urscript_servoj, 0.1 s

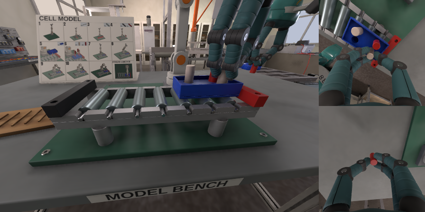R joints 96 70 -58 85 93 -95 -63, 571 -287 95, -1 6 -100, -18 98 6, 5, tips 0 -11 145, 12 12 146, -12 11 146. L joints 131 24 -85 96 -72 84 47, 375 -96 105, -2 8 -100, 65 -76 -8, 5, tips 0 11 145, 12 -12 146, -12 -10 145. Torso joints 399. Base. Head 3 30. Camera 188 5 138, 87 5 -50, 6 -100 0
servoj([1.6713, 1.2187, -1.0154, 1.4812, 1.6265, -1.6613, -1.0973]) # right
rq_move(245) # right
set_thumb([0.000, -0.011, 0.145]) # right
set_index([0.012, 0.012, 0.146]) # right
set_middle([-0.012, 0.011, 0.146]) # right
servoj([2.2803, 0.4241, -1.4792, 1.6686, -1.2645, 1.4731, 0.8255]) # left
rq_move(245) # left
set_thumb([0.000, 0.011, 0.145]) # left
set_index([0.012, -0.012, 0.146]) # left
set_middle([-0.012, -0.010, 0.145]) # left
set_torso([0.399])
set_base([0.000, 0.000, 0.0000])
set_head([0.0595, 0.5218])

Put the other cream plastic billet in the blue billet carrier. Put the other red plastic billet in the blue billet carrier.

servoj([1.6751, 1.2203, -1.0139, 1.4825, 1.6271, -1.6647, -1.0962]) # right
rq_move(255) # right
set_thumb([0.000, -0.002, 0.142]) # right
set_index([0.012, 0.003, 0.142]) # right
set_middle([-0.012, 0.006, 0.144]) # right
servoj([2.2759, 0.4435, -1.4737, 1.6913, -1.2707, 1.4554, 0.8292]) # left
rq_move(255) # left
set_thumb([0.000, 0.004, 0.142]) # left
set_index([0.012, -0.003, 0.143]) # left
set_middle([-0.012, -0.007, 0.144]) # left
set_torso([0.397])
set_head([0.0587, 0.5196])
